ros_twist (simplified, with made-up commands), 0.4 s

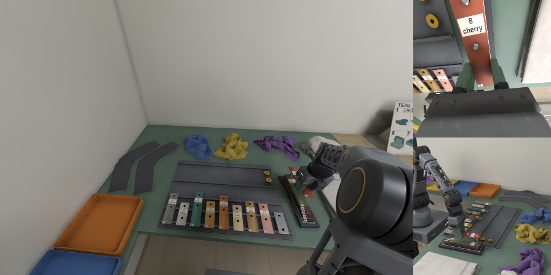R 449 -172 103, 13 1 -99, 9 -100 0, 35. Base. Camera 27 176 628, 80 9 -60, 11 -99 0

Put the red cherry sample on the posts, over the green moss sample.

twist: {linear: {x: 0.001, y: 0.001, z: -0.017}, angular: {x: 0.00, y: 0.00, z: 0.00}}
gripper: {position: 0.030}
cmd_vel: {linear: {x: 0.000, y: 0.000}, angular: {z: 0.000}}
